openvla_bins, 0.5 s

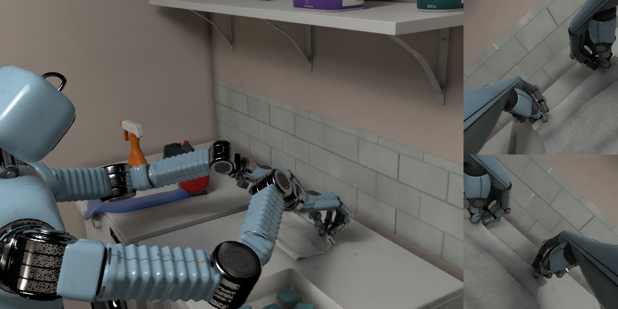R 235 184 1353, 14 91 39, 81 -33 48, 0, tips 16 78 127, 25 94 127, 6 94 128, -11 90 122, -28 93 107. L 154 139 1492, 14 92 37, -91 27 -30, 0, tips 16 -81 126, 25 -97 127, 6 -97 128, -11 -91 122, -28 -94 106. Camera 695, -6 -94 -34

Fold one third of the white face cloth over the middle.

117 125 121 135 130 118 0 128 128 128 128 128 128 128 128 128 128 128 128 128 128 128 116 123 120 133 134 117 0 128 128 128 128 128 128 128 128 128 128 128 128 128 128 128
